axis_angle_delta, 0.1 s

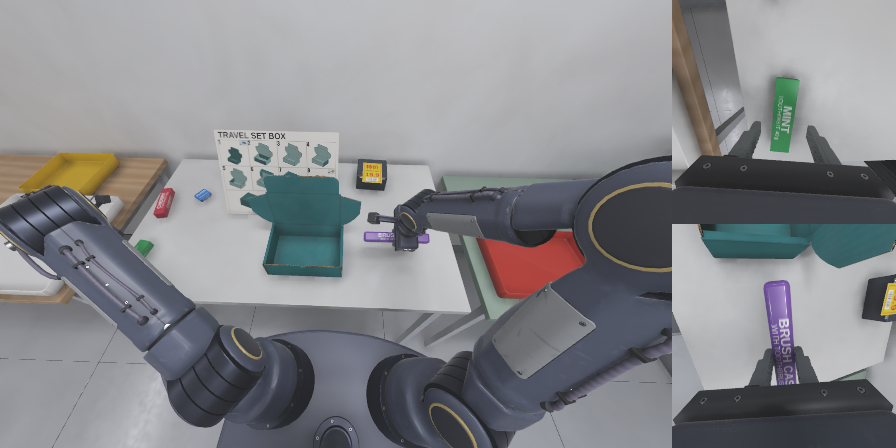R 436 -128 139, 34 2 -94, 94 6 34, 29. L 344 709 72, 0 0 -100, -7 -100 0, 65. Base. Camera 46 9 710, 59 6 -80, 10 -99 0

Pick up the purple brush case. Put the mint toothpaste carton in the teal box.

right position: 0.0 0.0 0.0; rotation: -0.46 0.02 0.89 0.1; gripper: 1.9
left position: 0.0 0.0 -0.5
